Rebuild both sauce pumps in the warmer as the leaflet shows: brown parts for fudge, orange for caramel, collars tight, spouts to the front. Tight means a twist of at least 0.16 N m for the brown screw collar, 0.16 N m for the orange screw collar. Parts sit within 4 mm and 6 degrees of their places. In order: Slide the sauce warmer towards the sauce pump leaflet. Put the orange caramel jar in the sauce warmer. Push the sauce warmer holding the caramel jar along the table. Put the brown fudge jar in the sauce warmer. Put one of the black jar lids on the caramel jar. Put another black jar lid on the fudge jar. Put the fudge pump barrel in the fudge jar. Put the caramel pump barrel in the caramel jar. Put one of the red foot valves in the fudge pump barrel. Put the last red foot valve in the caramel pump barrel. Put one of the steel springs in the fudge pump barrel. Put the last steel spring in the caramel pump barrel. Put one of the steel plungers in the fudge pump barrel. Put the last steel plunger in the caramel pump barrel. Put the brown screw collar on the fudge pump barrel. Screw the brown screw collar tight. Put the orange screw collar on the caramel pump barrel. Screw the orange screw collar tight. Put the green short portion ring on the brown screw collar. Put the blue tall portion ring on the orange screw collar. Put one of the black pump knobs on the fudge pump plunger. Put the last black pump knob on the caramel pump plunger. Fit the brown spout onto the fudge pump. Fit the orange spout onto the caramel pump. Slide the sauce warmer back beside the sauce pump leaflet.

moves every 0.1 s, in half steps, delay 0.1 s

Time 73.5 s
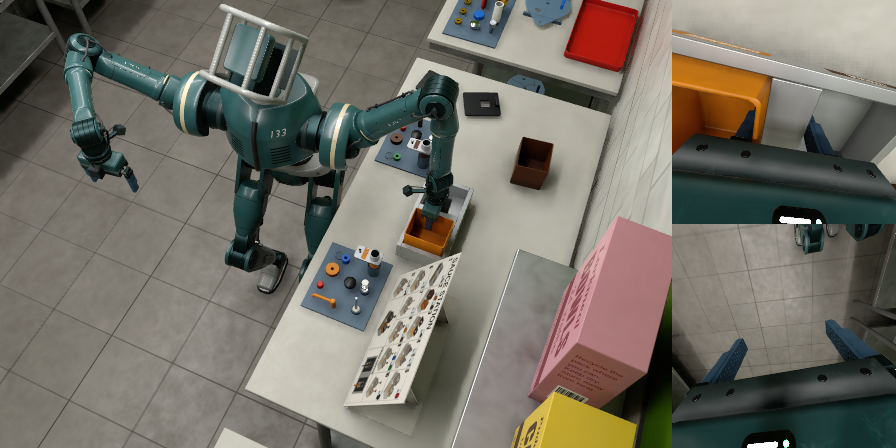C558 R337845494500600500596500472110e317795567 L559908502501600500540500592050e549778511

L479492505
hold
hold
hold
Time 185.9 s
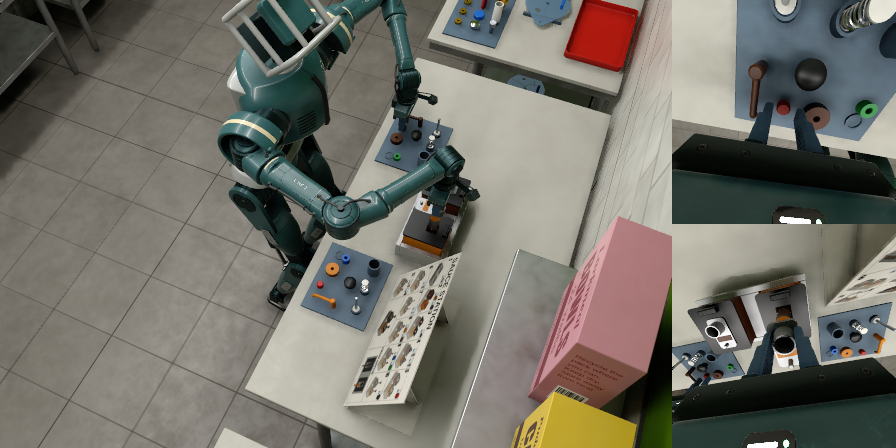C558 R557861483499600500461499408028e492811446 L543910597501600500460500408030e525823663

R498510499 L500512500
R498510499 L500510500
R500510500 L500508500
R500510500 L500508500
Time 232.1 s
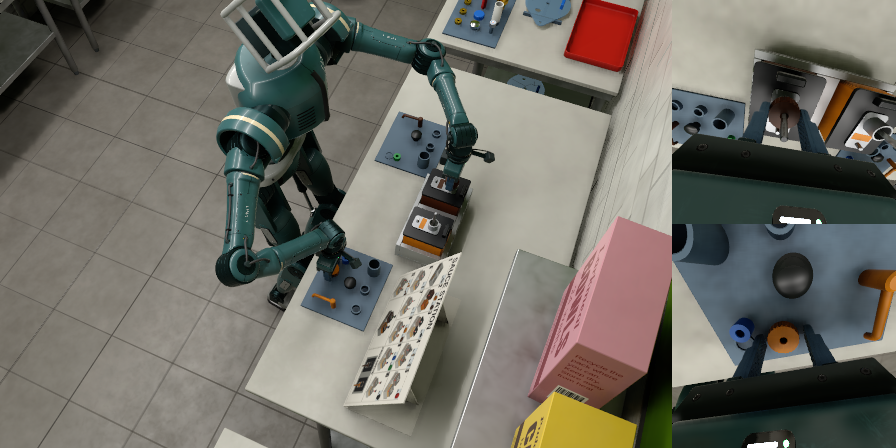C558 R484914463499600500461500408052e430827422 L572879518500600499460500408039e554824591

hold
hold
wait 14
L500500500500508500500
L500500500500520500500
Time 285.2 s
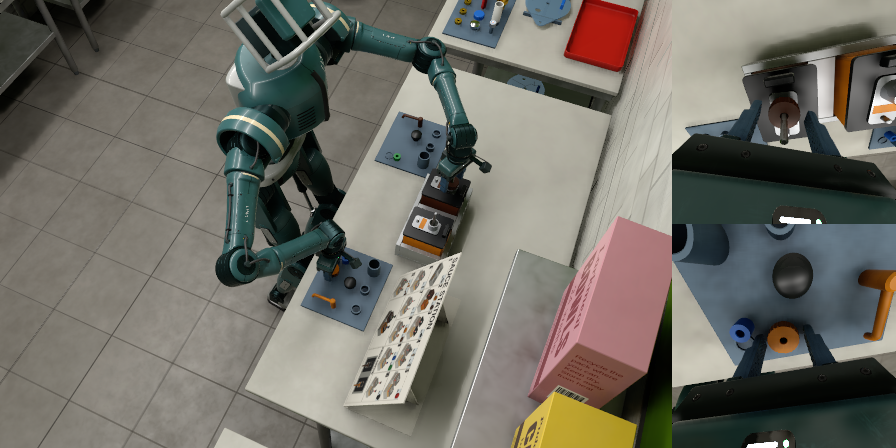C558 R484914463499600500461500408052e430827422 L572880517500600499427500432057e554823591

L500500500500500500497
hold
L500500500500500500497
hold
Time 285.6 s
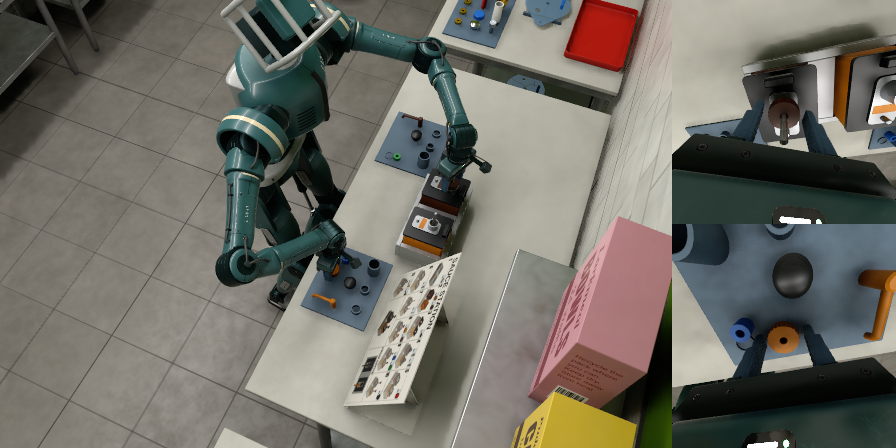C558 R484914463499600500461500408052e430827422 L572880517500600499427500432051e554823591

L500500500500500500497
hold
L500500500500500500497
hold
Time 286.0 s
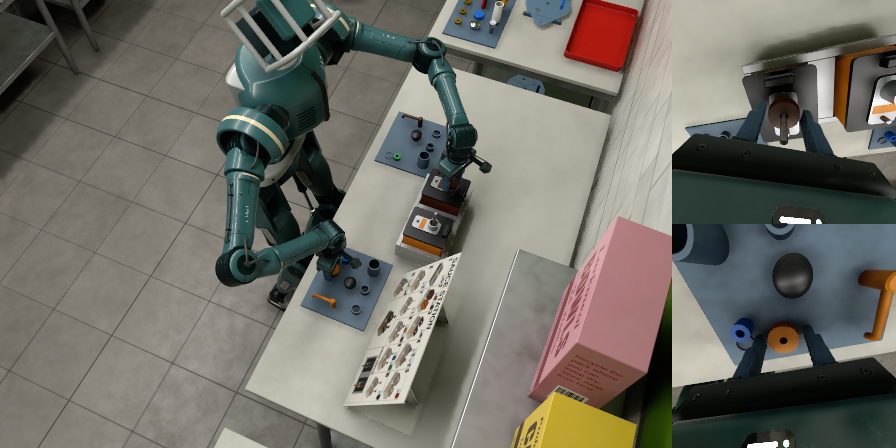C558 R484914463499600500461500408052e430827422 L572880517500600499427500432045e554823591

L500500500500500500497
hold
L500500500500500500497
hold
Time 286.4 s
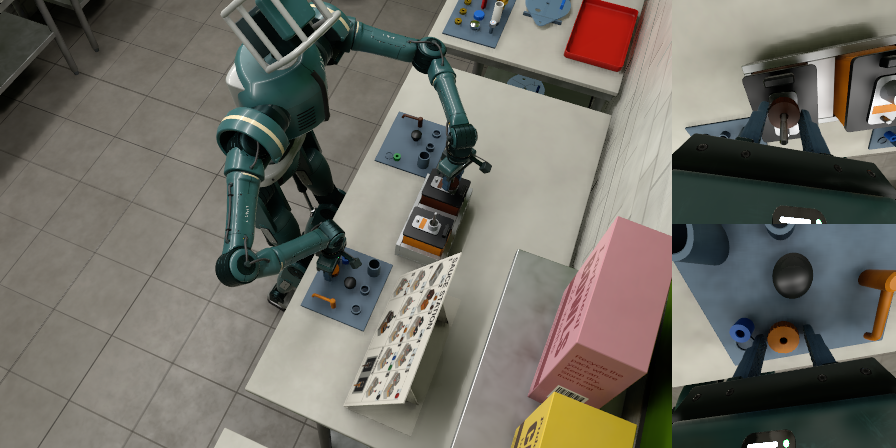C558 R484914463499600500461500408052e430827422 L572880517500600499427500432039e554823591

L500500500500500500497
hold
L500500500500500500497
L500500500500500500497
L500500500500500500497
L500500500500500500497
L500500500500500500497
L500500500500500500497
L500500500500500500497
L500500500500500500497
L500500500500500500497
L500500500500500500497
L500500500500500500497
L500500500500500500497
L500500500500500500497
L500500500500500500497
L500500500500500500497
L500500500500500500497
L500500500500500500497
L500500500500500500497
L500500500500500500497
L500500500500500500497
L500500500500500500497
L500500500500500500497
L500500500500518500497
L500500500500550500497
L500500500500570500497
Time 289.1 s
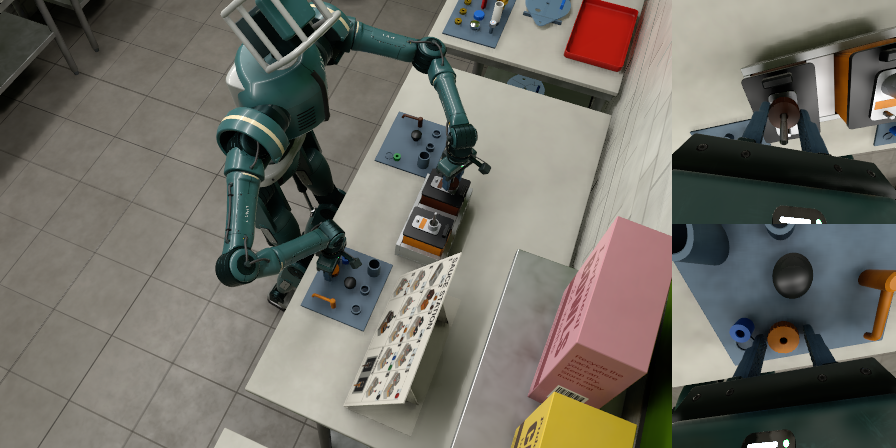C558 R484914463499600500461500408052e430827422 L572880517500600499416500446039e554822591

L500500500500578500497
L498500499500580500497
L498500499500578500497
L500500500500578500497
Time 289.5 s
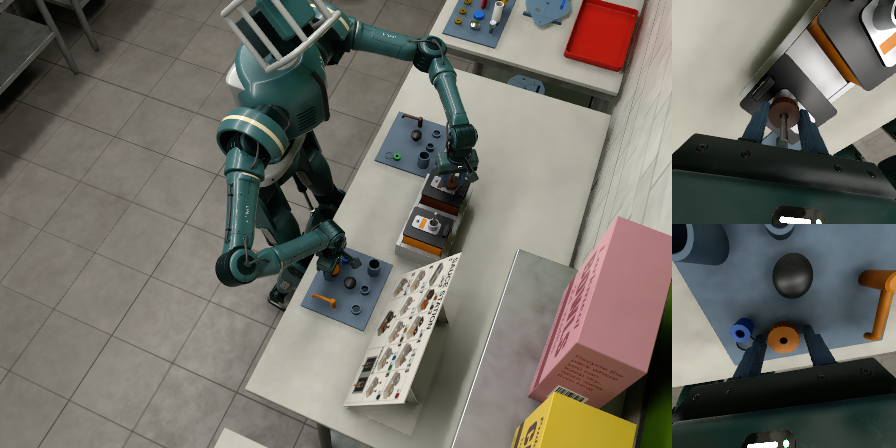C558 R484914463499600500461500408052e430827422 L572880517500600499400500502039e555821590

L500502500500578500497
L500502500500580500497
L500502500500578500497
L500500500500578500500
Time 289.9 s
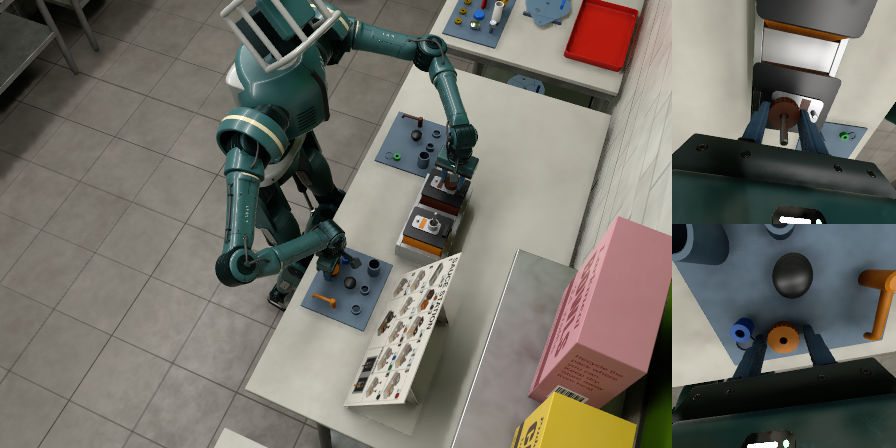C558 R484914463499600500461500408052e430827422 L572880517499600499419500558039e555820590

L500500500500578500500
L500500500500580500500
L500500500500578500497
L500500500500578500500
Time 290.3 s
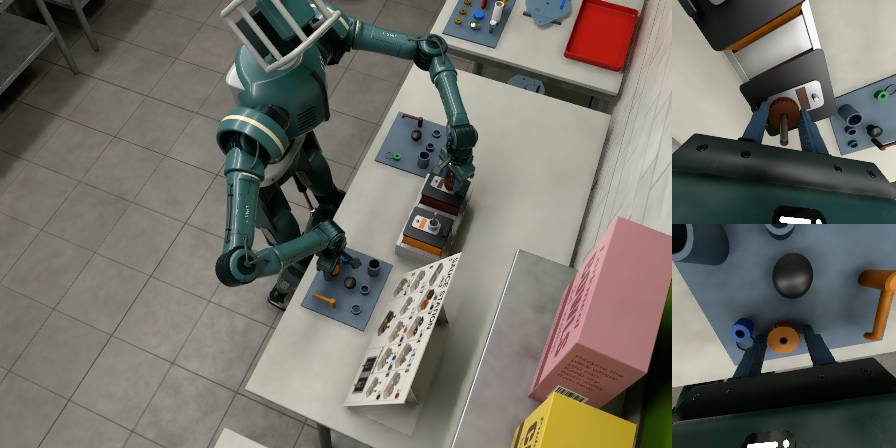C558 R484914463499600500461500408052e430827422 L572880517499600500466500594039e555819590

L498502499500578500500
L497502501500578500500
L499502502500578500500
L500500500500578500500
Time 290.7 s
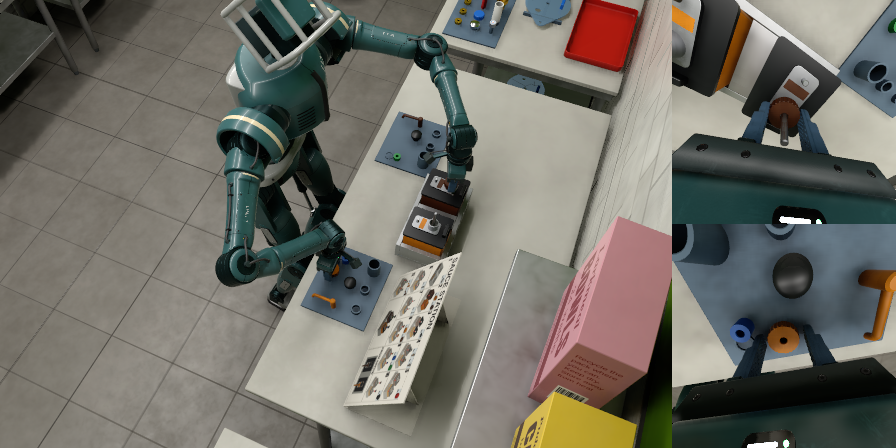C558 R484914463499600500461500408052e430827422 L572880517499600500525500597039e555818590

L500500500500578500500
L500500500500578500500
L500500500500560500500
L500500500500528500500
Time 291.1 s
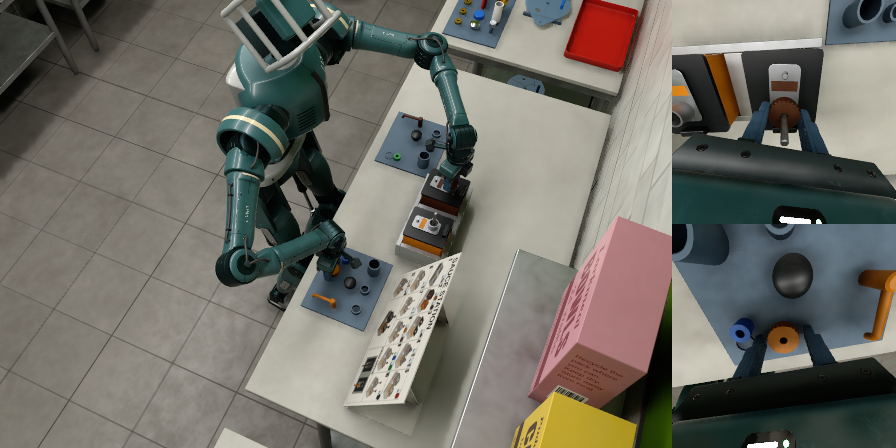C558 R484914463499600500461500408052e429827422 L572880517500600501571500570039e555818590

hold
hold
L500500500500500500521
hold
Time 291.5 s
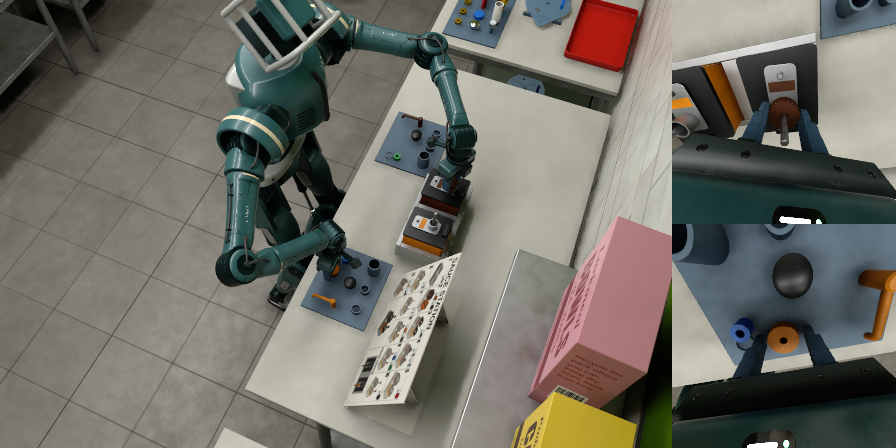C558 R484914463499600500461500408052e429827422 L572880517500600501573500568045e555818590

hold
hold
hold
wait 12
L500500500500486500500
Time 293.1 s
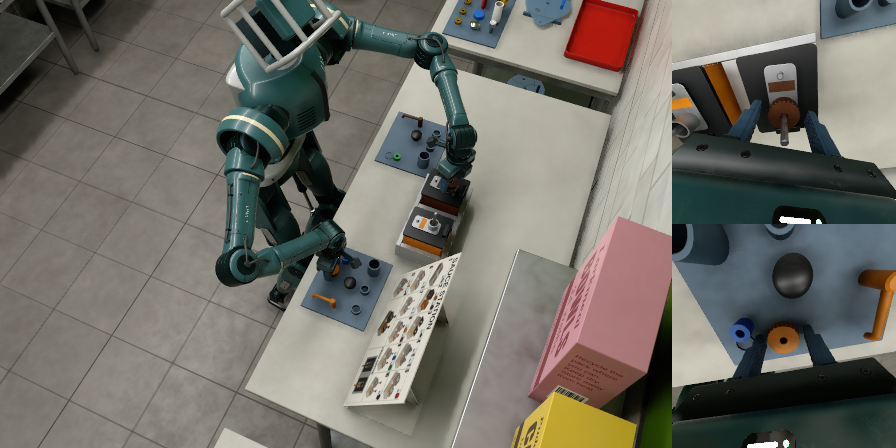C558 R484914463499600500461500408052e429827422 L572880517500600501573500568060e555818590

L500500500500462500500
L500500500500444500500
L500500500500440500500
L502500501500440500500
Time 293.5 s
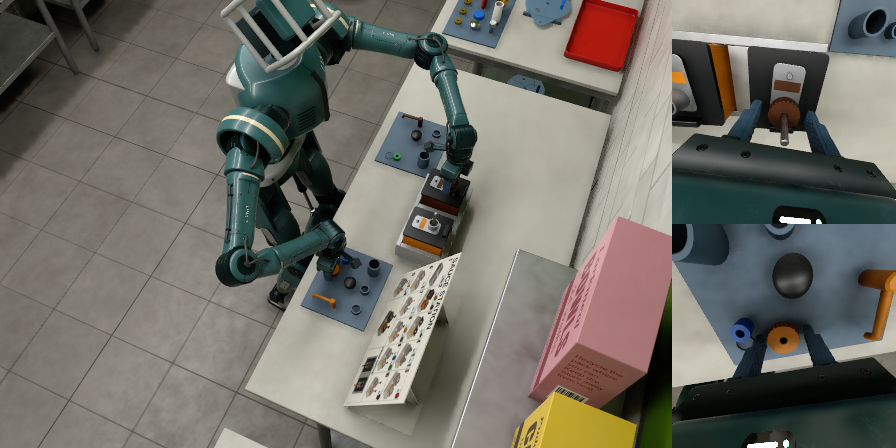C558 R484914463499600500461500408052e430827422 L572880517499600501544500590060e555818590

L502500501500438500500
L500500500500438500500
L500500500500440500500
L498500499500440500500
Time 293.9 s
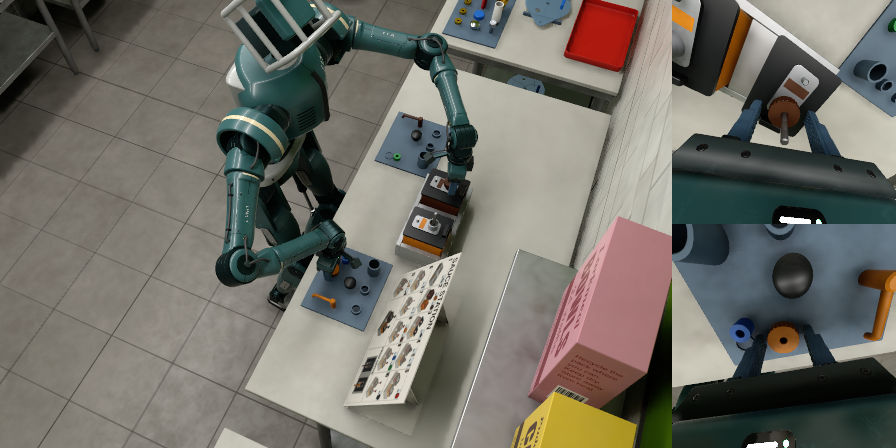C558 R484914463499600500461500408052e430827422 L572880517499600500498500600060e555819590

L498502499500440500500
L500502500500440500500
L500500500500440500500
L500498500500438500500
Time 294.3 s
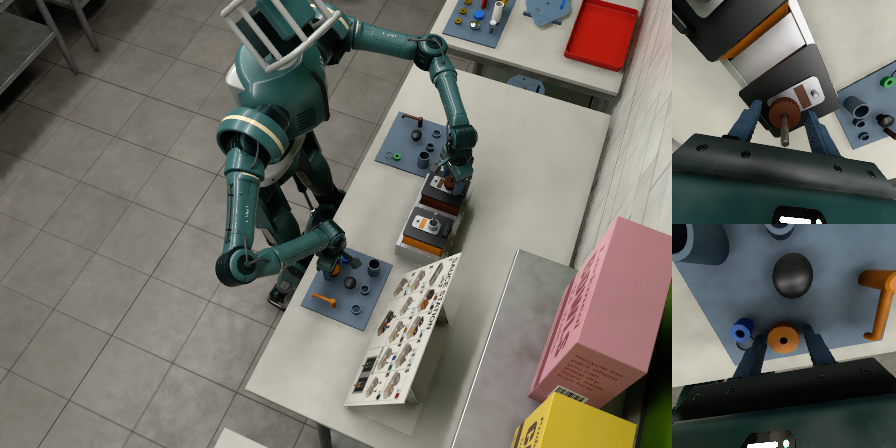C558 R484914463499600500461500408052e429827422 L572880517499600500454500589060e555819590

L500500500500440500500
L502500501500440500500
L502500501500440500500
L500500500500440500500
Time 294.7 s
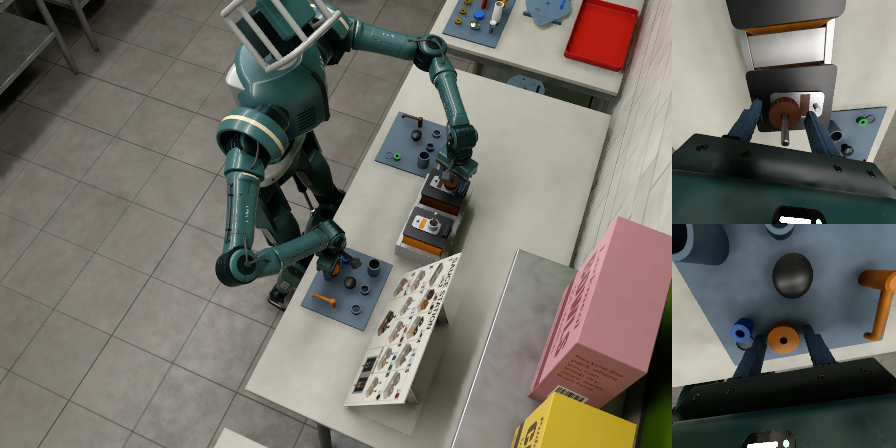C558 R484914463499600500461500408052e430827422 L572880517499600500419499559060e555820590

L498500499500440500500
L498500499500440500500
L500500500500440500500
L500500500500440500500
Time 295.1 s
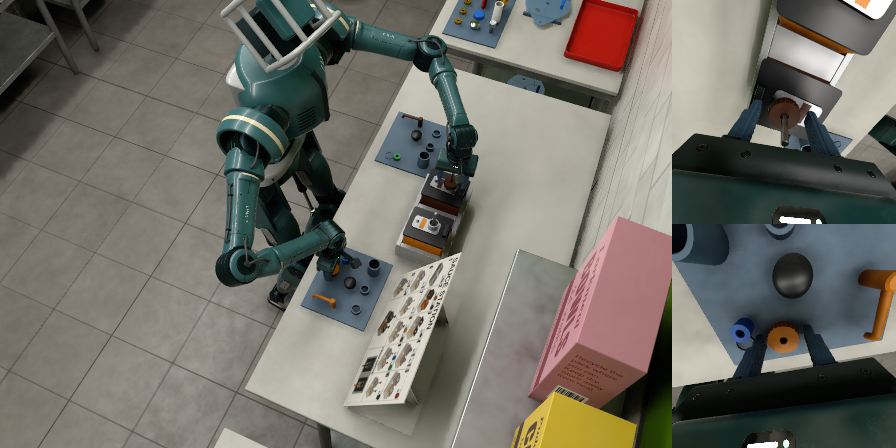C558 R484914463499600500461500408052e429827422 L572880517499600499401499516060e555821590

L500500500500440500500
L500500500500438500500
L502500501500440500500
L502500501500440500500
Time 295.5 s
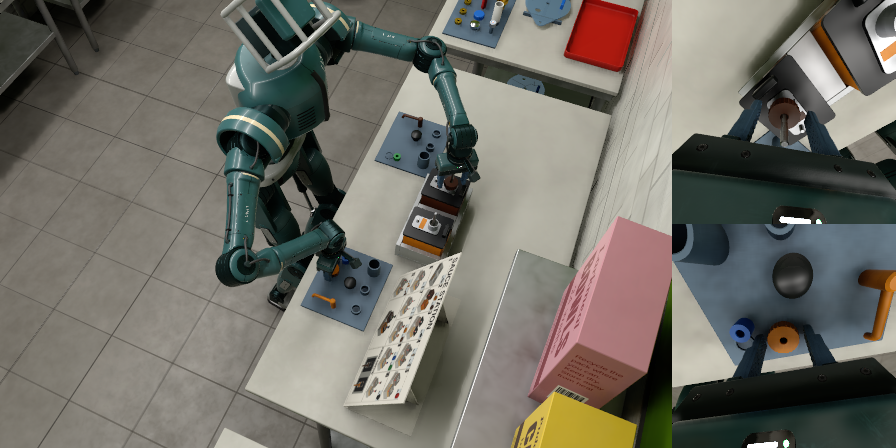C558 R484914463499600500461500408052e429827422 L572880517500600499405499470060e554822590

L500500500501440498500
L498500499501440498500
L498500499500454500500
L500500500500478500500
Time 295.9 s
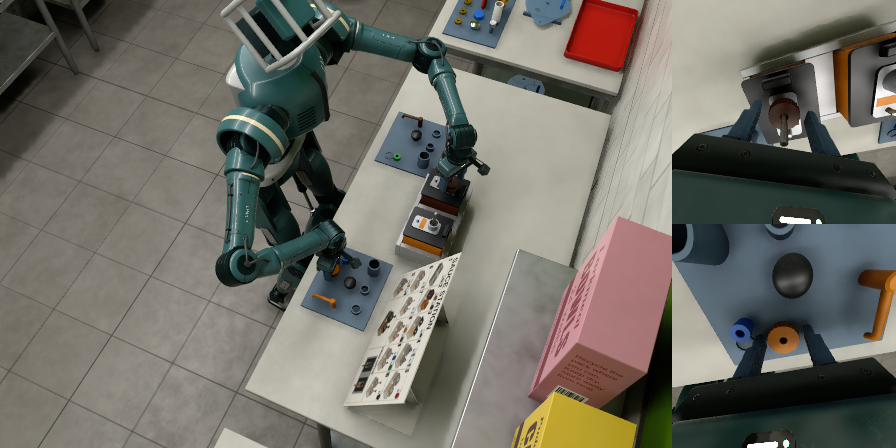C558 R484914463499600500461500408052e429827422 L572880517501600499425500434060e554822590

hold
hold
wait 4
L500500500500500500497
L500500500500500500497
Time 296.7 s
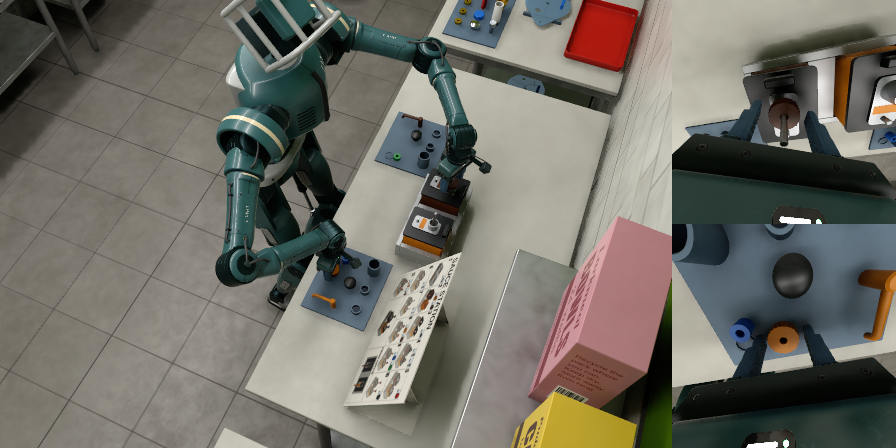C558 R484914463499600500461500408052e430827422 L572880517501600499427500432059e554822590

L500500500500500500497
hold
L500500500500500500497
hold
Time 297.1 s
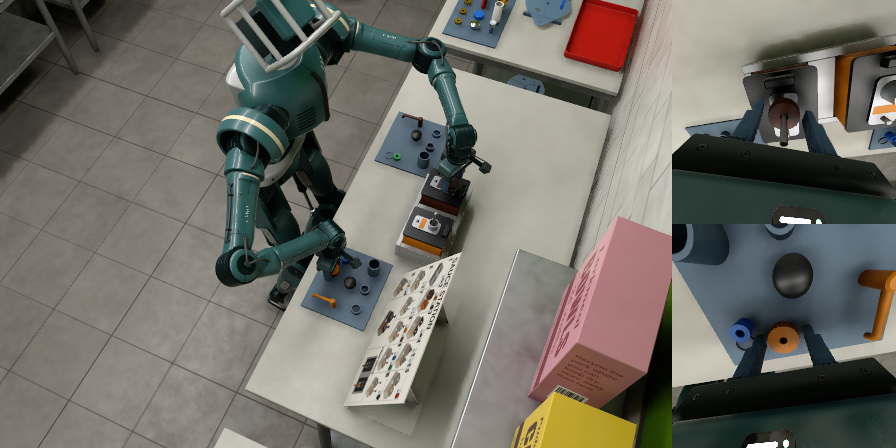C558 R484914463499600500461500408052e429827422 L572880517501600499427500432054e554822590

L500500500500500500497
hold
L500500500500500500497
hold
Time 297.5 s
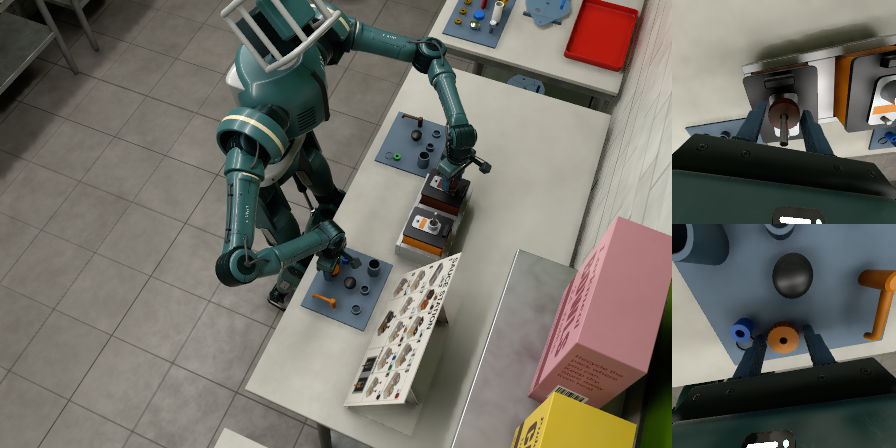C558 R484914463499600500461500408052e430827422 L572880517501600499427500432045e554822590

L502500501500500500497
hold
L500500500500500500497
hold
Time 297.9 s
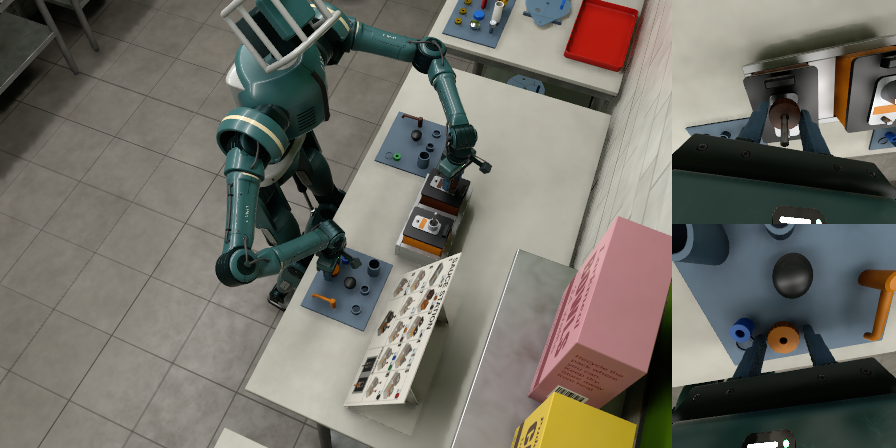C558 R484914463499600500461500408052e429827422 L572880517501600499427500432039e554822590

L500500500500500500497
hold
L500500500500500500497
L500500500500500500497
L500500500500500500497
L500500500500500500497
L500500500500500500497
L500500500500500500497
L500500500500500500497
L500500500500500500497
L500500500500500500497
L500500500500500500497
L500500500500500500497
L500500500500500500497
L500500500500500500497
L500500500500500500497
L500500500500500500497
L500500500500500500497
L500500500500500500497
L500500500500500500497
L500500500500500500497
L500500500500500500497
L500500500500500500497
L500500500500500500497
L500500500500518500497
L500500500500548500497
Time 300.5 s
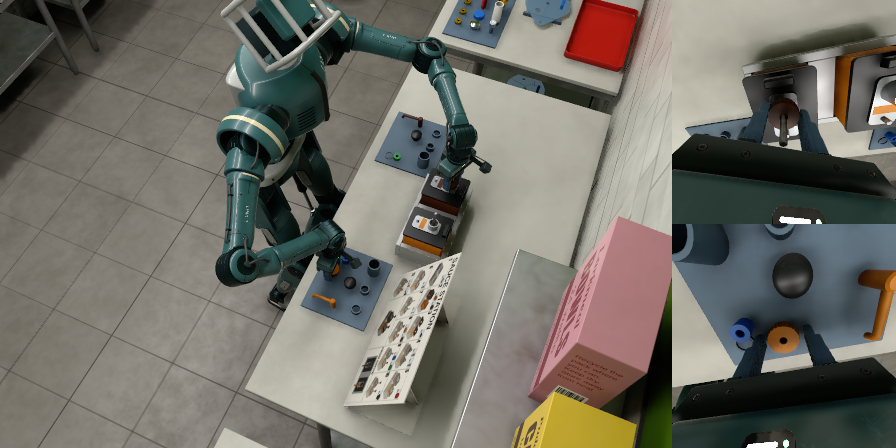C558 R484914463499600500461500408052e430827422 L572880517501600499423500436039e554822590

L500500500500568500497
L500500500500576500497
L500502500500576500497
L500502500500576500497
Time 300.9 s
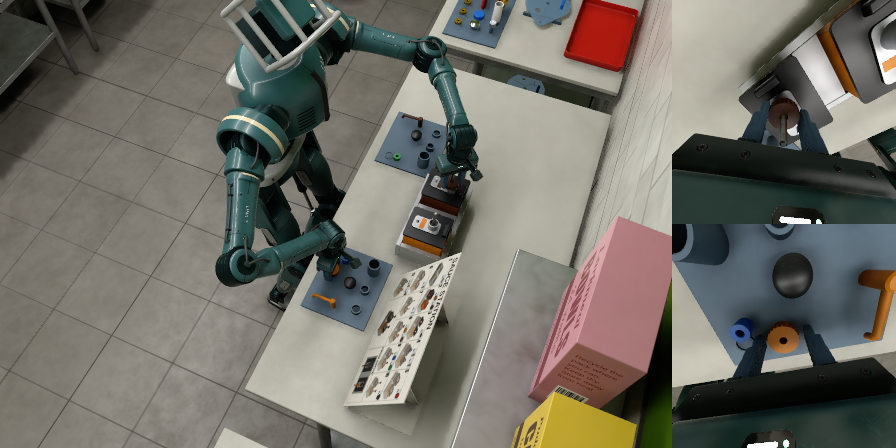C558 R484914463499600500461500408052e430827422 L572880517500600499401500486039e554821590

L500502500500576500497
L500500500500578500497
L500500500500578500500
L502502501500578500497
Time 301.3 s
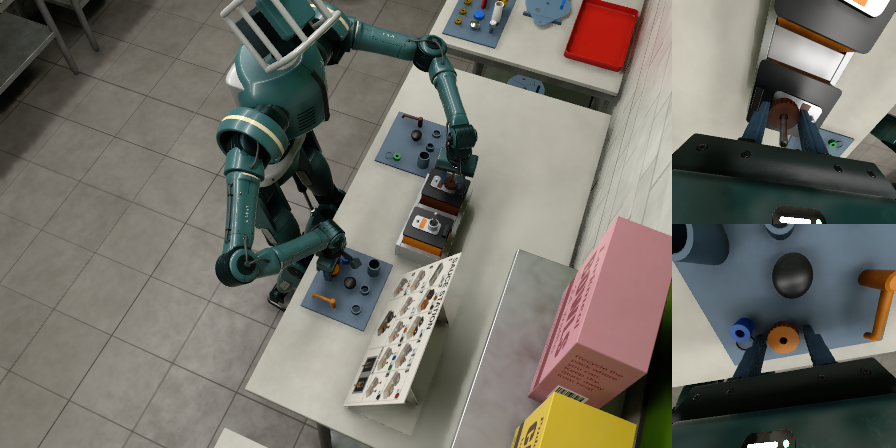C558 R484914463499600500461500408052e430827422 L572880517499600499410500543039e555820590

L502500501500576500500
L500500500500576500500
L500500500500578500500
L499500502500578500500
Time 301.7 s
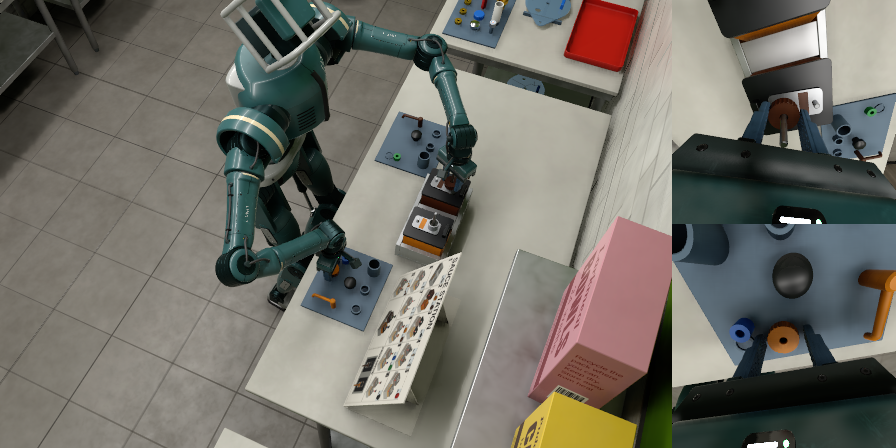C558 R484914463499600500461500408052e430827422 L572880517499600500449500586039e555819590

L499500502500578500500
L500500500500576500497
L500500500500576500497
L500502500500578500500
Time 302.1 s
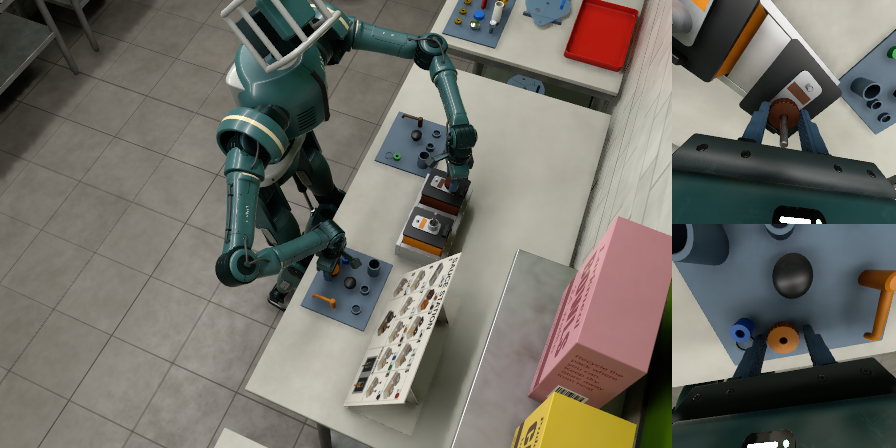C558 R484914463499600500461500408052e430827422 L572880517499600500505500600039e555819590

L500502500500578500500
L500502500500576500500
L502500501500578500500
L502500501500562500500
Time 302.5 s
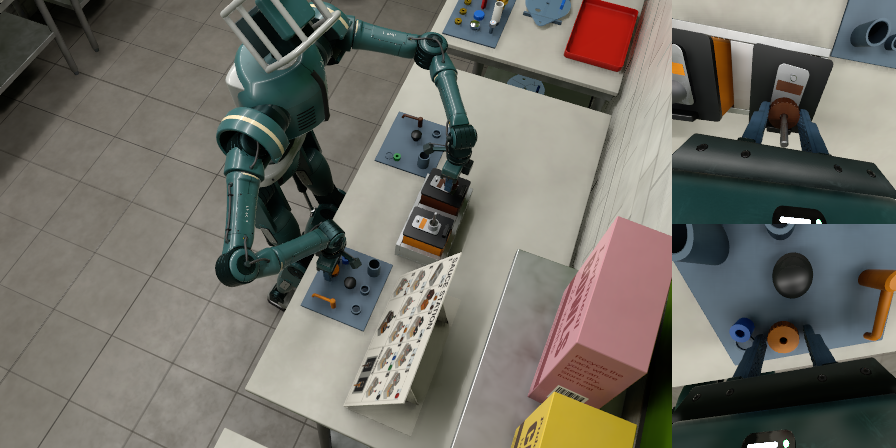C558 R484914463499600500461500408052e429827422 L572880517499600501559500581039e555818590

L500500500500530500497
L499500502501508498497
hold
hold
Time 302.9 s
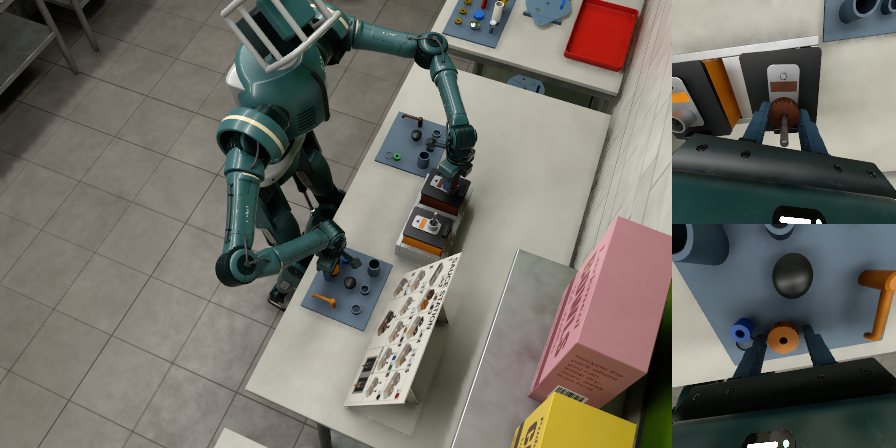C558 R484914463499600500461500408052e430827422 L572880517499600501569500573038e555818590

L500500500500500500497
L500500500500500500497
L499500502500502500497
L499500502500502500497
hold
L500500500500500500522
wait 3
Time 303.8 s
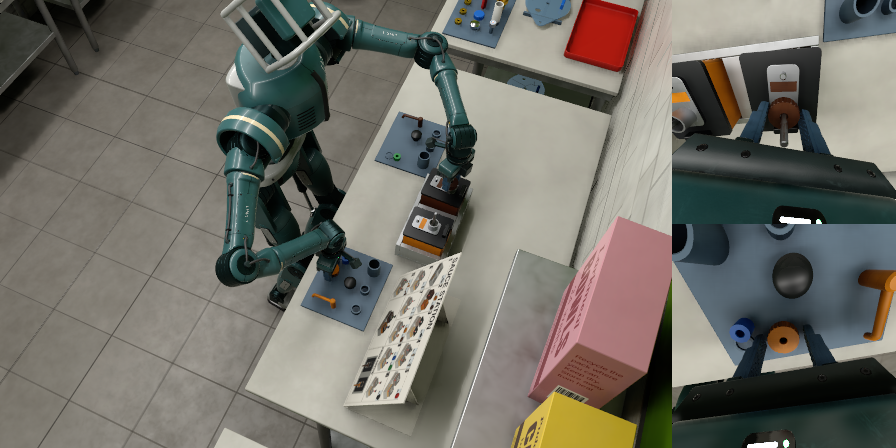C558 R484914463499600500461500408052e430827422 L572880518499600500569500573051e555818590

hold
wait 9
L500500500500500500497
L500500500500500500497
L500500500500500500497
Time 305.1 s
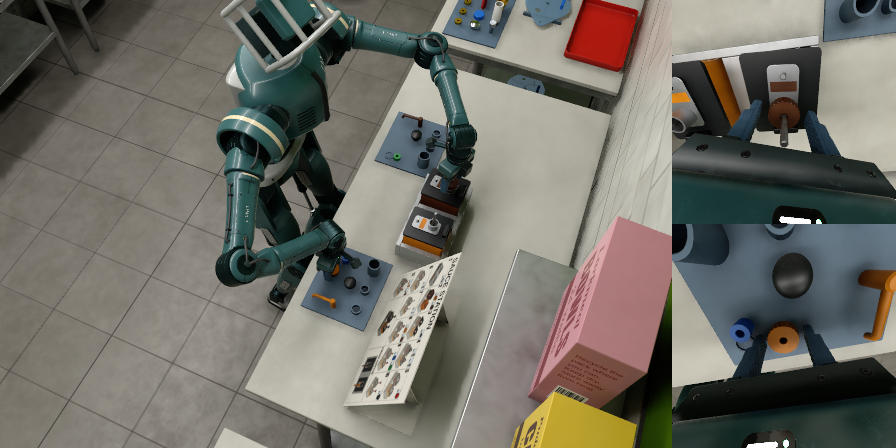C558 R484914463499600500461500408052e429827422 L572880517500600500569500573057e555818590

L500500500500500500497
L500500500500500500497
L500500500500500500497
L500500500500500500497
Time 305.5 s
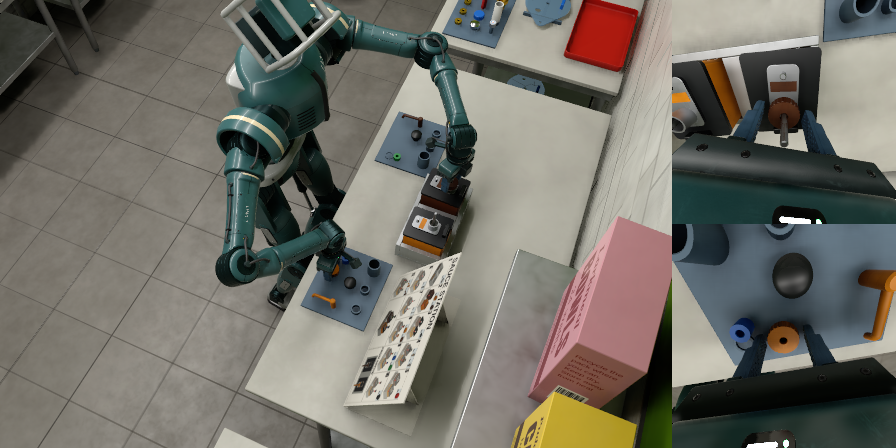C558 R484914463499600500461500408052e430827422 L572880517500600500569500573051e555818590

L500500500500500500497
L500500500500500500497
L500500500500500500497
L500500500500500500497
